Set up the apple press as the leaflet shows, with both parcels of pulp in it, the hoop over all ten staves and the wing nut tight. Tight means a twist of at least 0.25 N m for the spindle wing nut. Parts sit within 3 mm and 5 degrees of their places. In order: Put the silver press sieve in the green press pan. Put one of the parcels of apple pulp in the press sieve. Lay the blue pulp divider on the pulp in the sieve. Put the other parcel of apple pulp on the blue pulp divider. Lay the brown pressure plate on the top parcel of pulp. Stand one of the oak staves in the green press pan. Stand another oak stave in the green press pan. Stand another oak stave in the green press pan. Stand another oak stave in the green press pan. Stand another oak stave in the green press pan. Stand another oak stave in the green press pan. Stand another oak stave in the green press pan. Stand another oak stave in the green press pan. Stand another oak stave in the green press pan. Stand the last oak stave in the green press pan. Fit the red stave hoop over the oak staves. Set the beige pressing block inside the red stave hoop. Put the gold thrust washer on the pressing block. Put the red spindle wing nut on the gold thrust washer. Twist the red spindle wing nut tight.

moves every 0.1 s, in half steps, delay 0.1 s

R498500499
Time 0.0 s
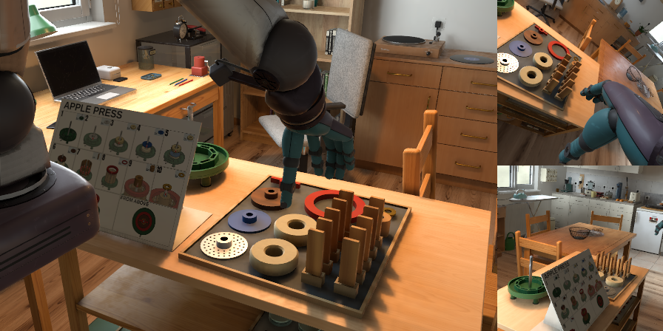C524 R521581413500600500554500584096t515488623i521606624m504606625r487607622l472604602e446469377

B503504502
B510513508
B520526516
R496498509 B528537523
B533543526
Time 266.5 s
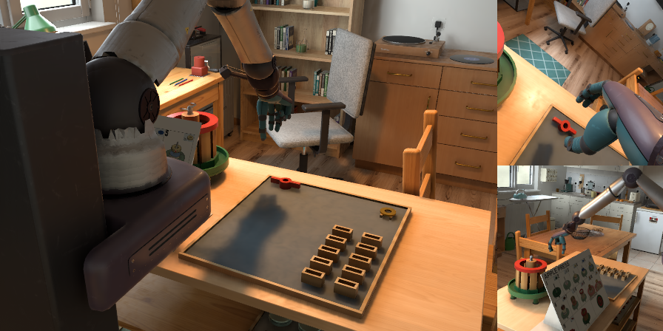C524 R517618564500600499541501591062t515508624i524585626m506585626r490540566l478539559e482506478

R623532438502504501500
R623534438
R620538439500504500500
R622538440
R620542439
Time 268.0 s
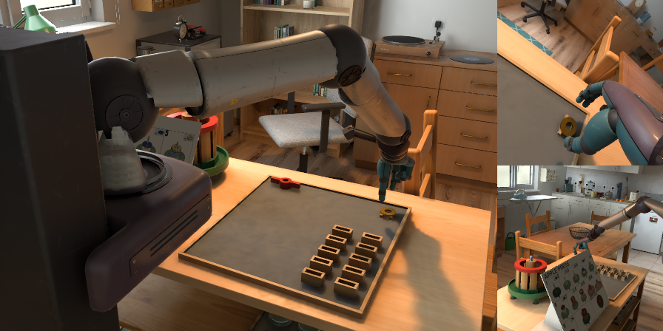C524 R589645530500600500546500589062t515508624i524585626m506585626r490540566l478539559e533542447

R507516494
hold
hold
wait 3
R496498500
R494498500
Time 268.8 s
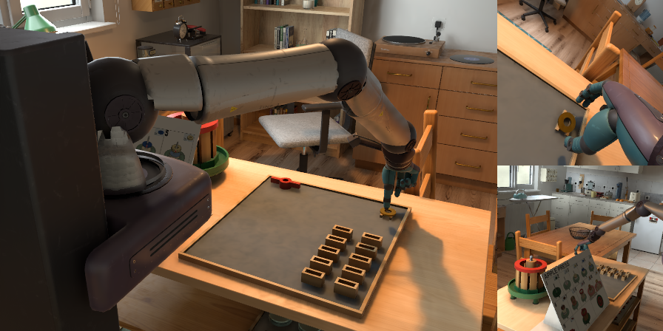C524 R590648529500600500546500589062t515508624i524585626m506585626r490540566l478539559e534547446

hold
R496498500
hold
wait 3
Rt500497501i498505501m499490497
Rt500490500i495512500m499470483
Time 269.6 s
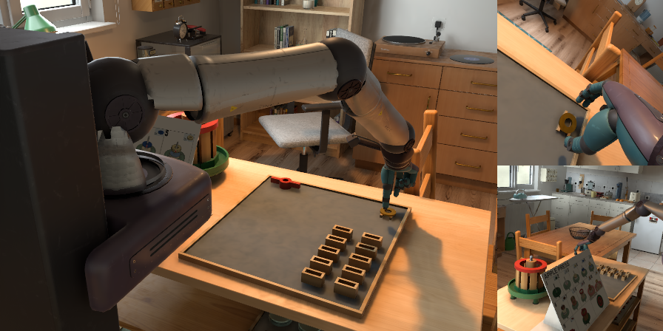C524 R590648530500600500546500589062t515508624i524585626m506585626r490540566l478539559e534547446

Rt500484499i494514499m499462465
Rt500483498i494514497m500472458
Ri495509498m501487469
Rm501496486
Rm501498493
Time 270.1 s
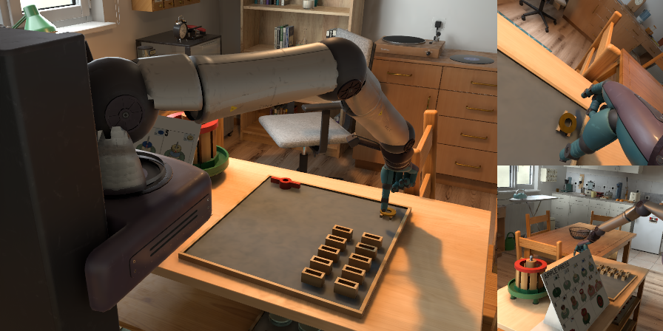C524 R590648530500600500546500589071t515489623i516604624m506545582r490540566l478539559e534547446

Rm500500496
R499502497t500509502i500489502
R499516497t500512502
R500530496501500498500t500514501i500485501
R499538497t500511500i500489500
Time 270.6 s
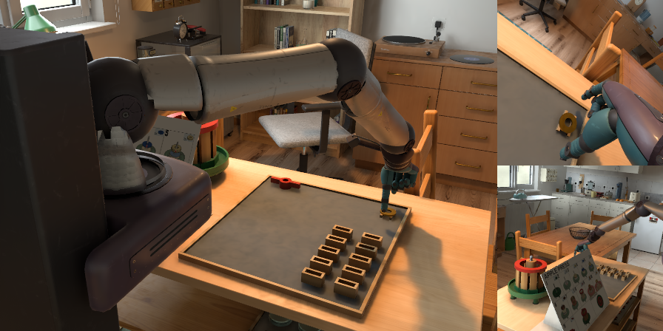C524 R590649529500600500546500589060t515495625i515596626m506544575r490540566l478539559e534547446

R499536497t500509500i500490500
R496530498t500511500i500491500
R498522499t500504500i500496500
Rt500502500i500496500
Rt500502500
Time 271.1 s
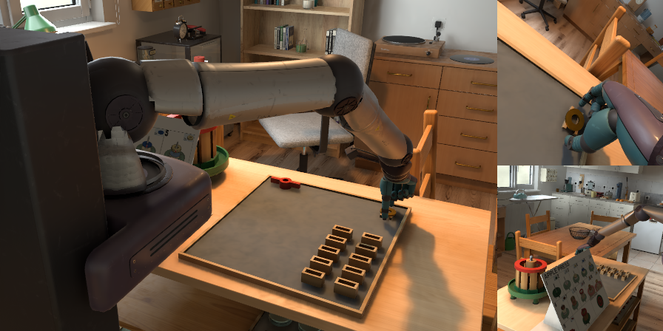C524 R590655529500600500546500589038t515510625i515582626m506544575r490540566l478539559e533554447

hold
hold
Ri500497500m500500499
hold
Rt500504500i500495500
Ri500494500
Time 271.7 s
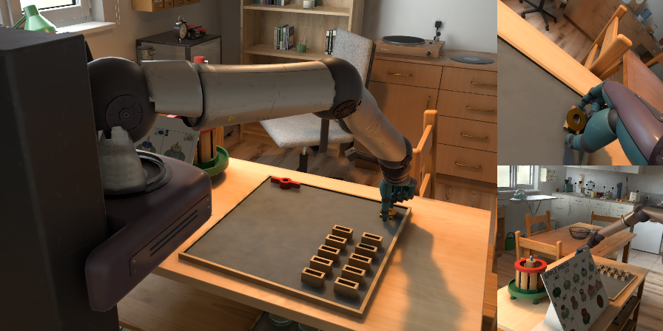C524 R590657529501600500546500589033t515512625i515578626m506544574r490540566l478539559e533555447

Rt500504500i500494500m500500501
Rt500505500i500494500
Rt500505500i500493500
Rt500505500i500493500
Rt500503499i500496499
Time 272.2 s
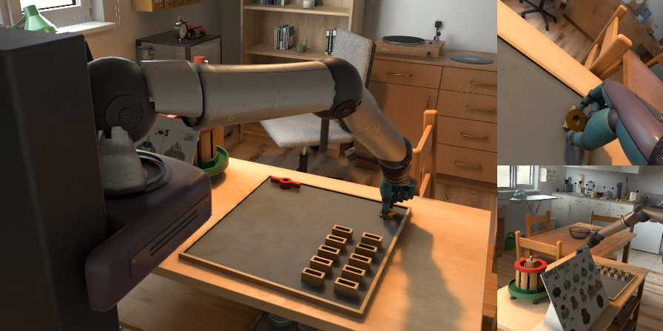C524 R590657529501600500546500589024t515518625i515571626m506543574r490540566l478539559e533555447

Rt500504499i500495498m500500498r500500498l501501499
Rm500500497r500500497l501501498
Ri500496499
R498488499m500500497r500501498l500500498
R497478497
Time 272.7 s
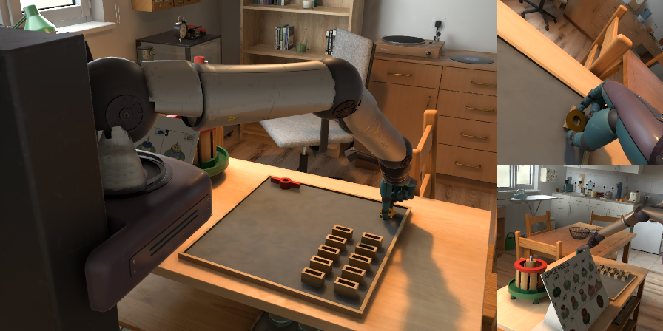C524 R590657529501600500546500589024t515518625i515569625m506544572r490540564l479540557e533555447

R499458497
R499440497
R498430499
R496426498
R496444498
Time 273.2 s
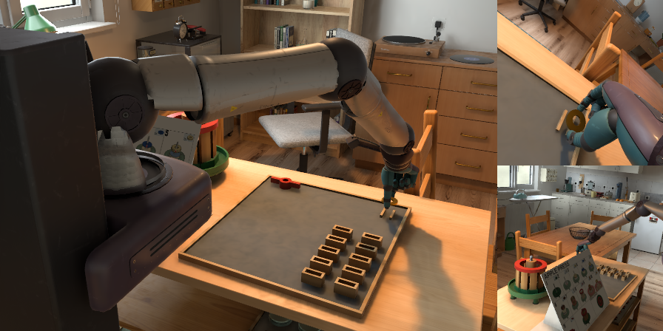C524 R590648529501600500546499589024t515518624i515569625m506544570r490541563l479539556e534547446

hold
hold
hold
R482486506
R463474515500498500500
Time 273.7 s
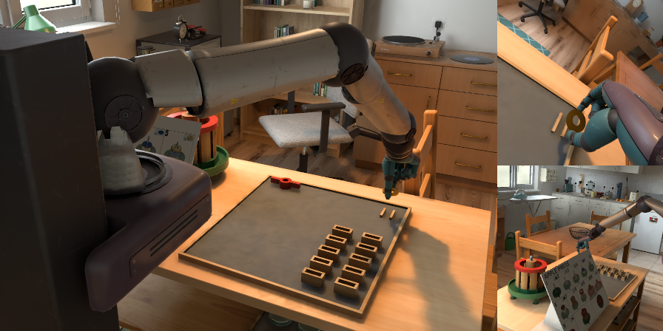C524 R590642529501600500546500589024t515518624i515569625m506544570r490541563l479539556e534541446

R436458530500496500500
R412448540500494500500
R396440548500492500500
R388436551500492500500
R386436553499492502500
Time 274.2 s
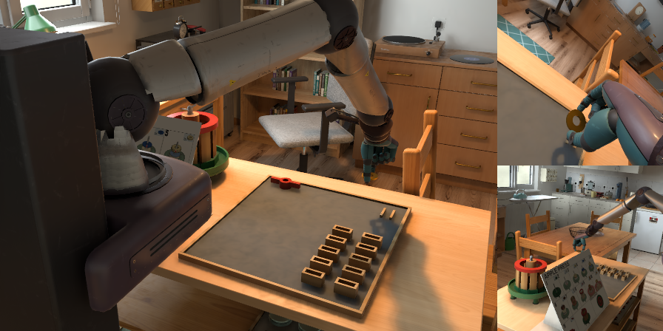C524 R575633537501600500543499590024t515518624i515569625m506544570r490541563l479539556e529529450

R385436554499492502500
R386438553499490502500
R386438553500490500500
R383440554500490500500
R383442554498492499500
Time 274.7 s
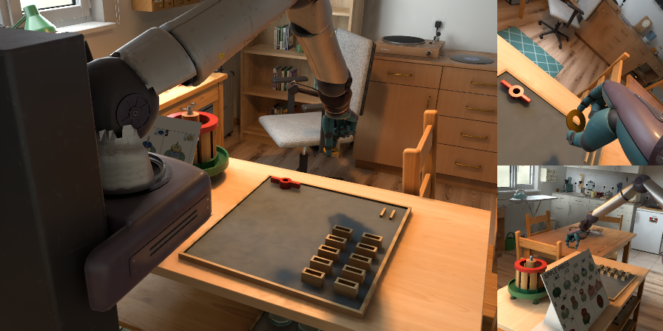C524 R554621547500600500538500593024t515518624i515569625m506544570r490541563l479539556e517513458

R382444555498492499500
R382446555500490500500
R380450555500490500500
R380454555499490502500
R378456556499490502500
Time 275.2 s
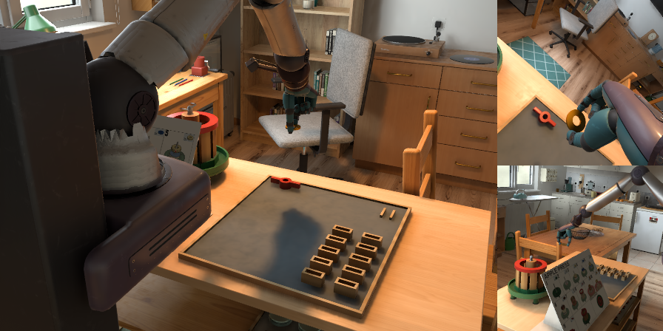C524 R527609560501600500531500595024t515518624i515569625m506544570r490541563l479539556e500503466

R380460557500490500500
R377464558500490500500
R377470558500490500500e428498533
R374476559500492500500e430506534
R375484557500492500500e430514534
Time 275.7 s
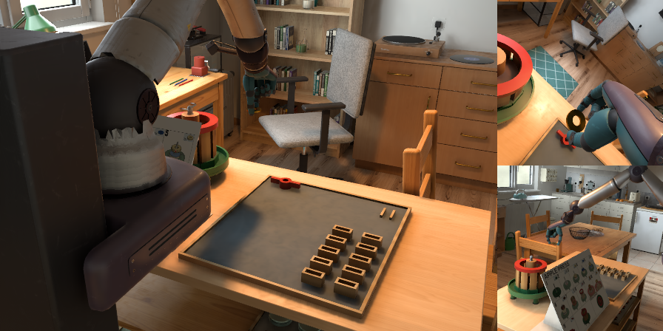C524 R504603571500600499525501597024t515518624i515569625m506544570r490541563l479539556e484499473

R375492557500490500500
R375494557500490500500
R375496557500490500500
R375496557500490500500
R383500554500490500500
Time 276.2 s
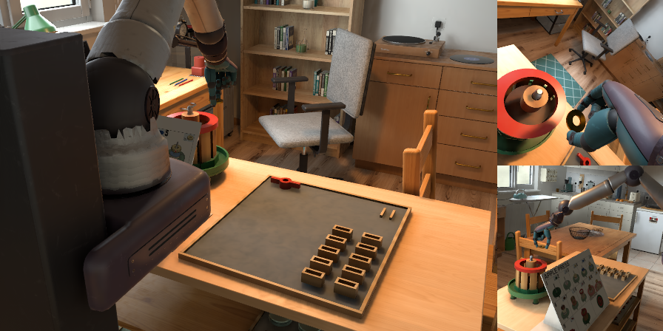C524 R475601584500600499518501598024t515518624i515569625m506544570r490541563l479539556e470503480

R399506547502492501500
R429514531
R458518517
R484514507
hold
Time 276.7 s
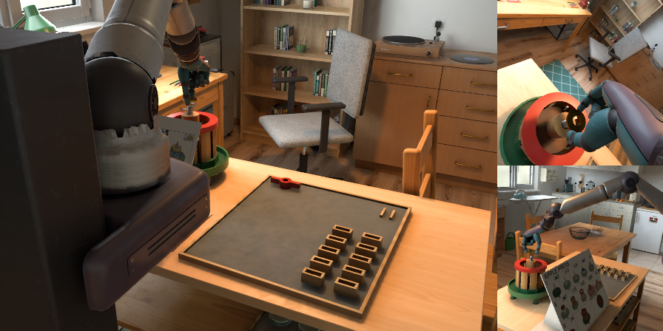C524 R459603592500600499513501599024t515518624i515569625m506544570r490541563l479539556e460511485

hold
hold
R500498496500498500500t499504499i501496499m500500499r500500499
hold
R502502494
R505510493503500499500
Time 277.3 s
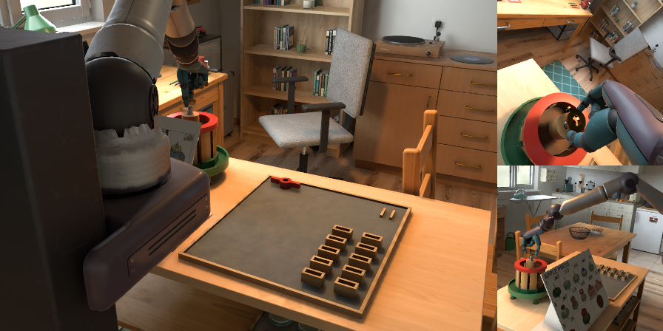C524 R458604593500600499513501599024t514518624i515569625m506544569r490541562l479539556e459512486

R505518493
R504526495
R502528496
R502530496
R502522496
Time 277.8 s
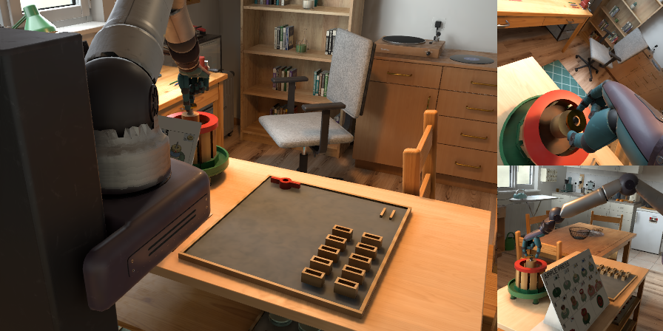C524 R459608592500600500513500599024t514518624i515569625m506544569r490541562l479539556e459514486

R502512496
hold
Rt501504500
hold
hold
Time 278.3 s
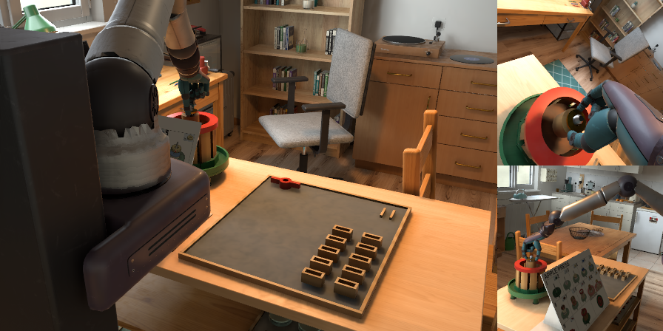C524 R459611592500600500513500599024t514518624i515569625m506544569r490541562l479539556e459515487

hold
hold
R504498495
hold
hold
hold
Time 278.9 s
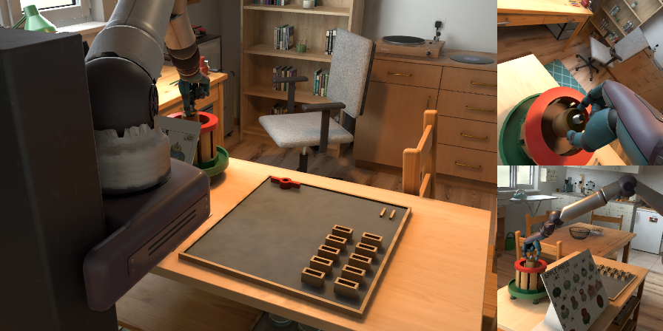C524 R459611592500600500513500599023t515518624i515570625m506544569r490541562l479539556e459515487

Rt501503500i500497500
Rt500501500i500499500
Rt500499500i500501500
Rt499497500i500502500
Rt499494500i500504500
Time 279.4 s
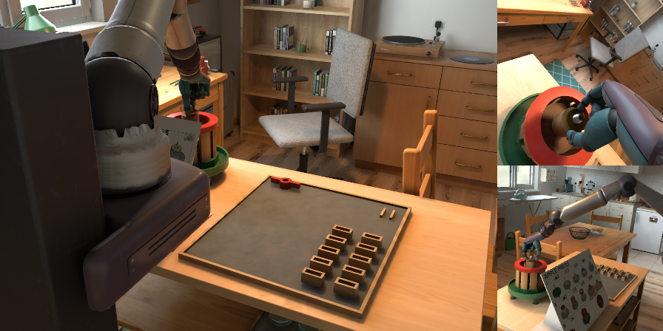C524 R459611592500600500513500599025t515518624i515571626m506544569r490541562l479539556e459515487

Rt500496500i500508500m500500502r500500502l500500501
Rt500498500m500500504l500500502
Rm500500504r500499503
R502496496t500501500m500500503r500500502l500500502
R507482494r500500502
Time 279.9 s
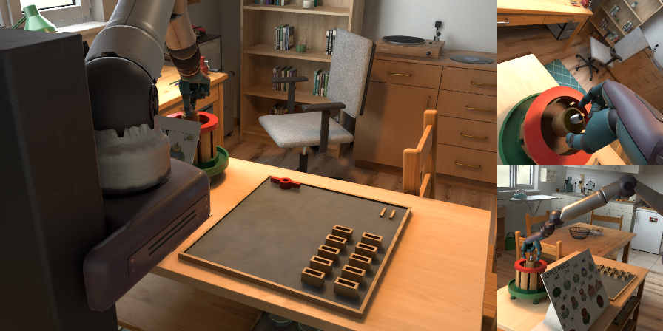C524 R459611592500600500513500599033t515513624i515579626m506543573r490540564l478539558e459515487

R517466490500502500500r500500501
R550468479500508500500l501500501
R585484466500514500500
R615506456500518500500
R629520454500518500500
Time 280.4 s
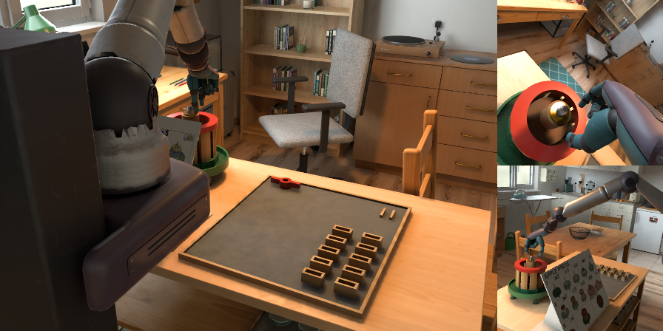C524 R468608589501600500518500598032t515514624i515579626m506543574r490540566l479539559e462511485

R630532452500518500500
R628542451500518500500
R624552451500518500500
R620562454500518500500
R615570456500518500500
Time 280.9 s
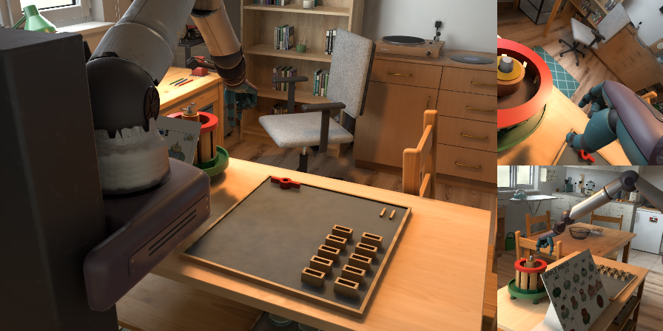C524 R494616580500600500530500595032t515514624i515579626m506543574r490540566l479539560e473510483

R613576457500518500500
R611580457500516500500
R608582458500516500500
R598582460500514500500
R585578466502514501500
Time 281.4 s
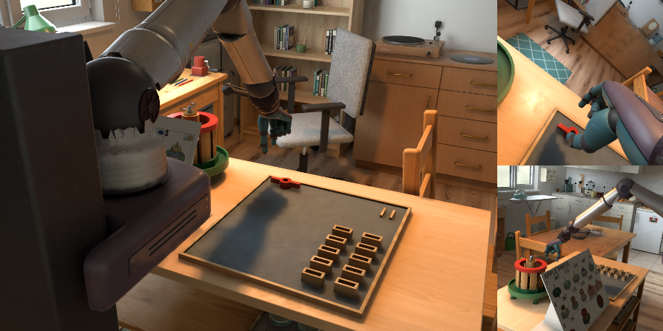C524 R517632571500600499542501591032t515514624i515579626m506543574r490540566l479539560e485519483

R560566475
R534550486
R516528493501502498500
hold
hold
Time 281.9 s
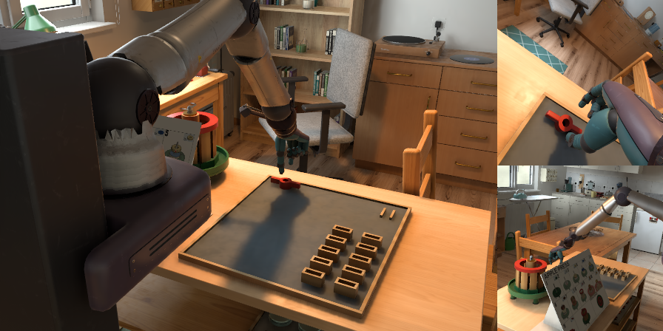C524 R527644568500600500546500589032t515514624i515579626m506543574r490540566l479539560e492530484

hold
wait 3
R498498499
hold
hold
hold
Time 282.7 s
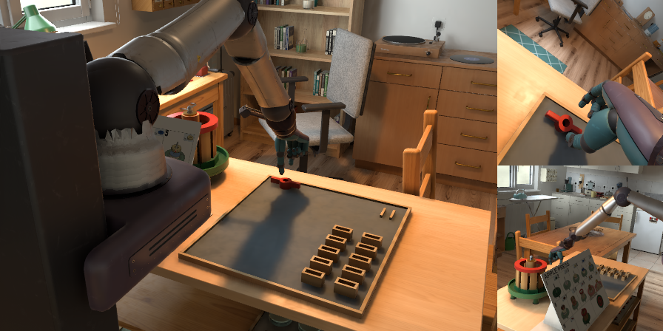C524 R527644568500600500546500589032t515514624i515579626m506543574r490540566l479539560e491530484

hold
Rt500498501i500503501m500500504
Rt500490501i503512501m499504520
Rt500481500i505519500m498525542
Rt500478498i506518499m500549545
Rt500483498i506515498m501557530
Rm502534510
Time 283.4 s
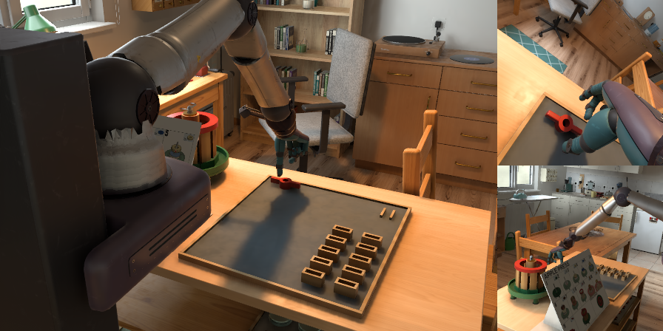C524 R527644568500600500546500589069t515497625i520598626m504565616r490540566l479539560e491530484

Rm501519500
hold
Rt500499500
Rm500502500
hold
